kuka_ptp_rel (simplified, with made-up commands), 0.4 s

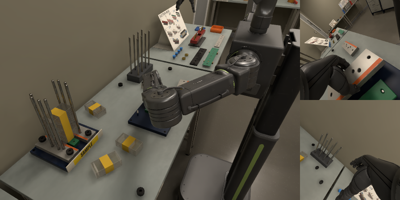R joints 6 122 18 116 110 -65 35, 435 -322 396, 0 0 -100, 100 0 0, 81, tips 13 -10 103, 18 89 104, 3 89 105, -11 90 102, -24 88 86. L joints 82 59 -103 121 98 -43 -41, 390 119 64, 5 -1 -100, 5 100 -1, 45, tips 13 -12 105, 17 -70 105, 4 -70 105, -11 -69 102, -23 -67 91. Torso joints 752. Base. Camera 103 882 691, 33 -72 -61, -91 -42 1

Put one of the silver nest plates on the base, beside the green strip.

R: PTP_REL {A1 -0.05, A2 0.01, A3 0.01, A4 -0.03, A5 0.00, A6 0.02, A7 -0.01}
L: PTP_REL {A1 -0.70, A2 -0.42, A3 -0.20, A4 -0.55, A5 -0.48, A6 0.53, A7 -0.20}
L: GRIP(30.5)
